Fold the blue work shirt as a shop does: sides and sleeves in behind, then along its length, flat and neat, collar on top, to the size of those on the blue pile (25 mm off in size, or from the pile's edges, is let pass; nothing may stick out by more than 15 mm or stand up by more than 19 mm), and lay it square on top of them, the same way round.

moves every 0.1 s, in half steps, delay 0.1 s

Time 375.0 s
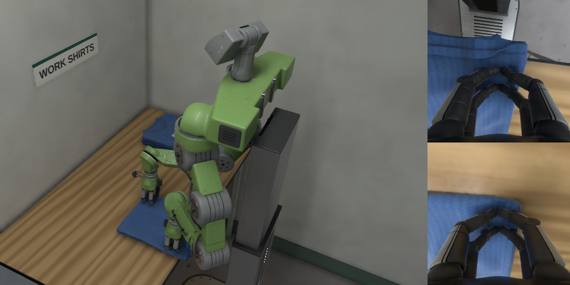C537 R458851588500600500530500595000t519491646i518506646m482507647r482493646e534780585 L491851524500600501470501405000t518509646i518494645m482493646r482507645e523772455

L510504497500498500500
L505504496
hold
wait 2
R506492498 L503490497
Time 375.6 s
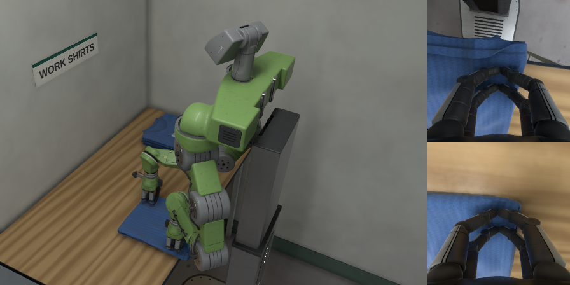C537 R458851588500600500530500595000t519491646i518506646m482507647r482493646e535780585 L492851524500600501470501404000t518509646i518494645m482493646r482507645e522771454

R506478498 L503478497
R503470497 L502470499
R499466498 L501466502
R500474500500504500500t500499501i500505501m500504500r500496500 L501474502500506500500t500502501i500496501m500497501r500504501
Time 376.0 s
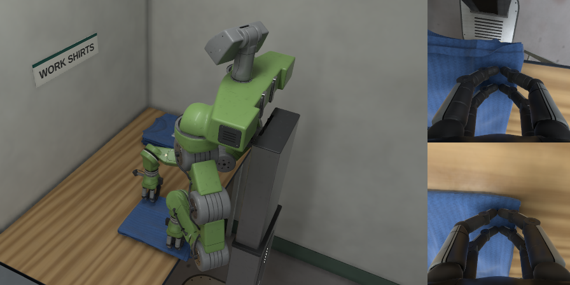C537 R459846587500600500530500595000t519490646i518506646m482507647r482492647e535779585 L492846523500600501471501404000t518509646i518493646m482492646r482508646e522770453

R501482502500512500500 L499482502500512500500
R500504500500498500500t500499500 L502504499500496500500
Ri500502500 Li500498500m500498500
hold
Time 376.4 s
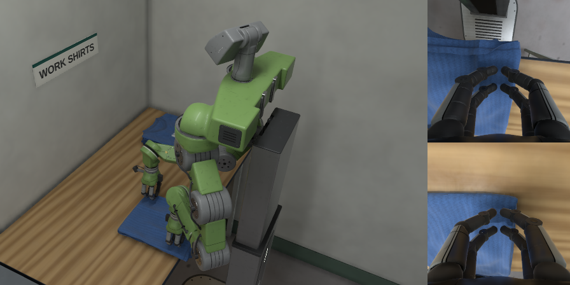C537 R459844587501600500530500595006t519489647i518511647m482511647r482489647e535779585 L493845523500600501470501405005t518511647i518490647m482490647r482511647e523770453

hold
hold
R502496501500506500500t500496500i500504500m500504500r500496500 L497496503500508500500t500504500i500496500m500497500r500504500
R503492503500512500500t500490500i500510500m500510500r500491500 L491492505500514500500t500509500i500491500m500491500r500509500
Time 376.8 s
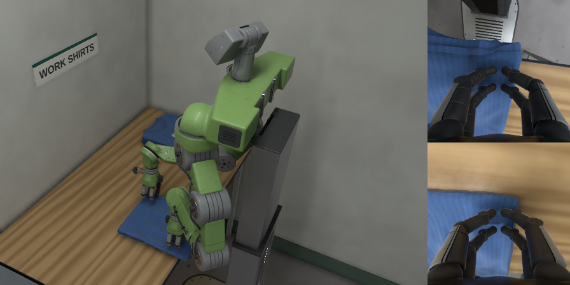C537 R459844587500600500532500595007t519488646i518512647m482511647r482488647e535779585 L492844523500600501468501405007t518512647i518488647m482488647r482512647e523770453

R503490503500516500500t500485500i500515500m500515500r500486500 L487490504500516500500t500514500i500486500m500486500r500514500
R503490503500518500500t500483500i500518500m500518500r500483500 L487490504498518501500t500517500i500482500m500482500r500517500
R503488503500520500500t500482500i500519500m500519500r500481500 L485488507498520501500t500518500i500481500m500481500r500519500
R503488503500522500500t500482500i500519500m500519500r500481500 L483486507500520500500t500518500i500481500m500481500r500519500
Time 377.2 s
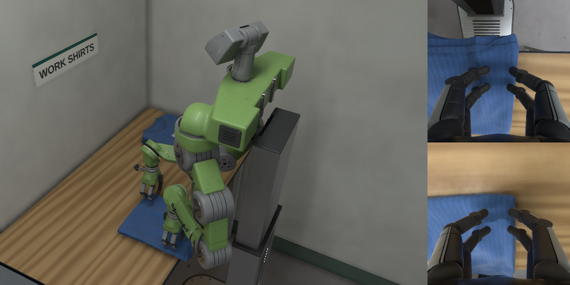C537 R459842588500600500544500590045t519469647i518530647m482529647r482471647e536779585 L489842525500600500455501411044t518530647i518471647m482471647r482529647e525771457

R503488503500522500500t500482500i500519500m500519500r500480500 L483486505500522500500t500518500i500481500m500481500r500519500
R503486503500524500500t500482500i500519500m500519500r500481500 L481486508501524502500t500518500i500481500m500481500r500519500
R503486503500526500500r500486500 L481488508501526502500i500486500r500514500
R501486504500526500500m500508499 L480486508498528501500m500492499
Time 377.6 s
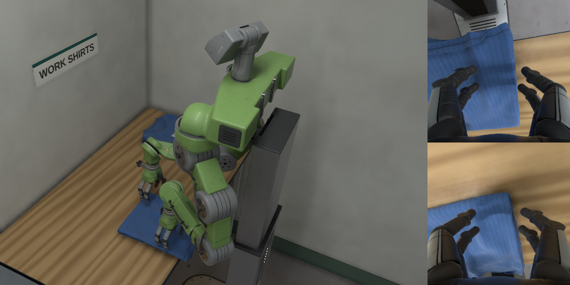C537 R460839589500600500560500580088t519448647i518551647m482551647r482449647e536778585 L485839526500600501440501420086t518552647i518449647m482449647r482551647e526771461

R503488503500528500500 L477486507498528501500
R504488505500530500500 L476488509500528500500
R504488505500530500500 L476490509500530500500m500499500
R503490503500530500500 L476490509499532502500
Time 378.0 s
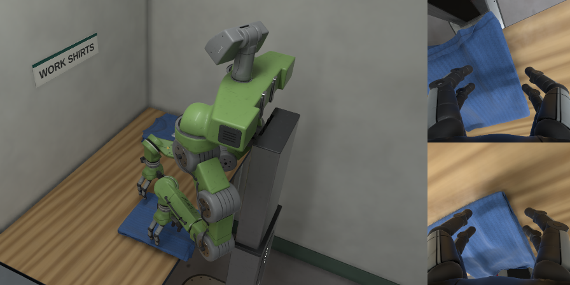C537 R460836590500600500577500564092t519446647i518554647m482554646r482446647e537778585 L479836528501600500423501436091t518554647i518446647m482446646r482554647e526772467

R503494503500532500500 L476492511499532502500
R503494503500532500500 L476494511500532500500
R504494505500532500500 L474494512500532500500
R504494505500532500500 L474494510500532500500
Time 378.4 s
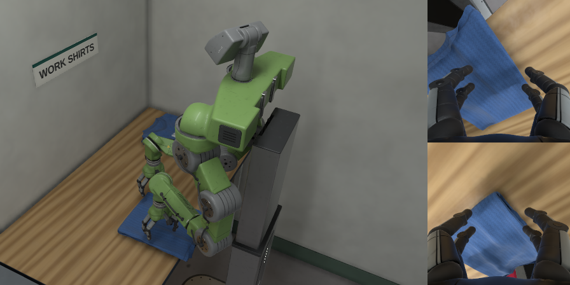C537 R461835590500600500590500543092t519446647i518554647m482554646r482446647e537779585 L474835530500600500410500457091t518554647i518446647m482446647r482554647e524773472

R503494503500532500500 L474494512500532500500
R503496503500532500500 L476496511501532502500
R505496503500532500500 L476496511501532502500
R505496503500530500500 L476494509498530501500
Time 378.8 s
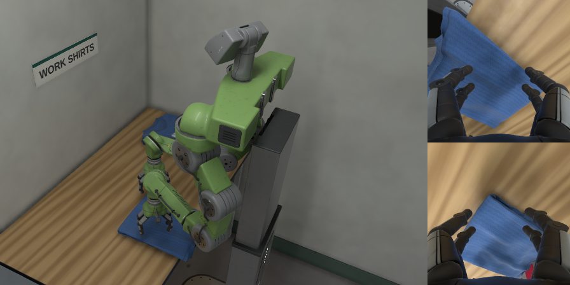C537 R461834591500600500598500520092t519446647i518554647m482554646r482446647e538779585 L468834533500600500402500480091t518554647i518446647m482446647r482554647e521774477

R503496503500530500500 L476494509498530501500
R503496503500530500500 L476496511500530500500
R503496503500528500500 L476498511501528502500
R503498503499526498500 L478498509501526502500
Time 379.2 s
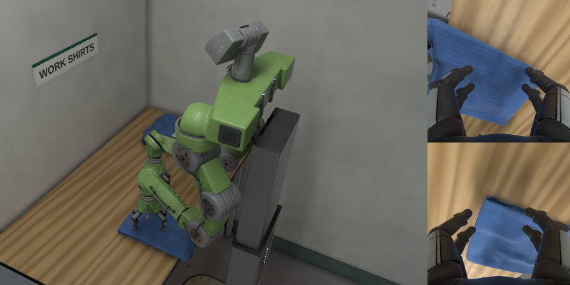C537 R462833592499600500600501497092t519446647i518554647m482554646r482446647e538779585 L462833535500600500400500503091t518554647i518446647m482446647r482554647e517775482

R503498503499526498500 L480496508500526500500
R505498503500524500500 L481496508500524500500
R504498501500522500500 L483498507500522500500
R504498501500522500500 L481498508501522502500
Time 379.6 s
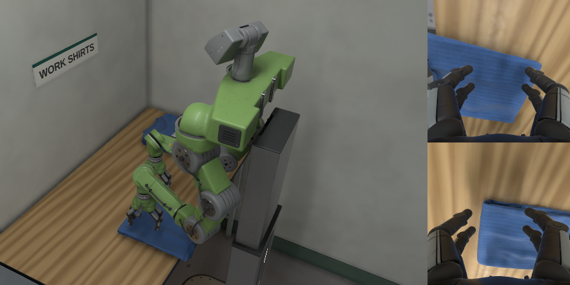C537 R462833593500600499598500478092t519446647i518554647m482554646r482446647e538780585 L458833537500600500402501522091t518554647i518446647m482446647r482554647e514775485

R502498501500520500500 L483498507501520502500
R502500501500518500500 L487500506500518500500
R502500501502516499500 L487498506500516500500
R502500501502514499500 L489498503500514500500
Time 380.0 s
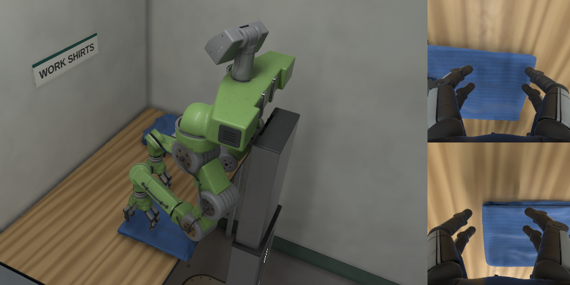C537 R462833593500600500594500465092t519446647i518554647m482554646r482446647e538780585 L454833539500600500407500536091t518554647i518446647m482446647r482554647e512775488

R502498501500508500500
L500500500501502502500
hold
hold
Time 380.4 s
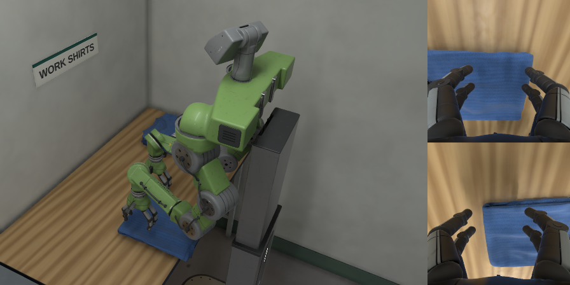C537 R462833593500600500592500461092t519446647i518554647m482554646r482446647e538780586 L453833539500600500408500539091t518554647i518446647m482446647r482554647e511775488

L502498499500500500500
hold
B498500500
B490500500
B480500500
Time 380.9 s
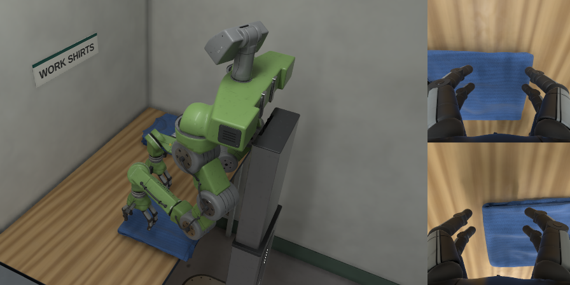C537 R463833593501600500592499461092t519446647i518554647m482554646r482446647e540780585 L454833539500600500408500539091t518554647i518446647m482446647r482554647e513775488

B470501500
B461501500
B452501500
B446501500
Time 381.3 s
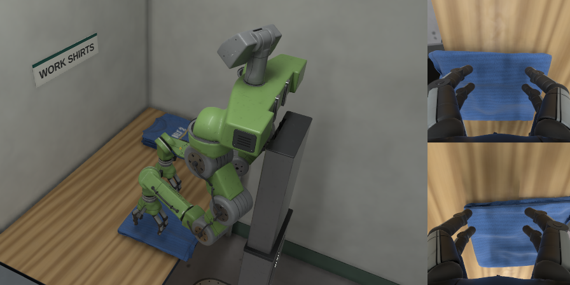C537 R479833586500600500592500461092t519446647i518554647m482554646r482446647e556780578 L470833532500600500408500539091t518554647i518446647m482446647r482554647e528775481

B442501500
B438501501
B436501501
B436501500
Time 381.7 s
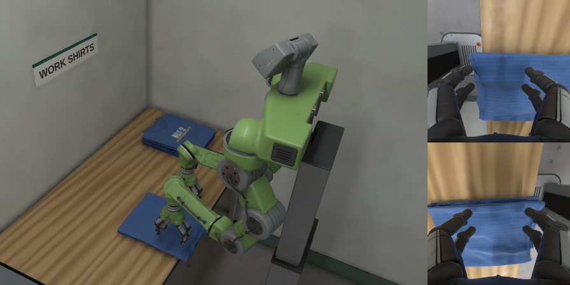C537 R504833575500600500592500462092t519446647i518554647m482554646r482446647e580780567 L494833520500600500408500539091t518554647i518446647m482446647r482554647e553775470

B438501500
B441501500
B447501500
B454501500
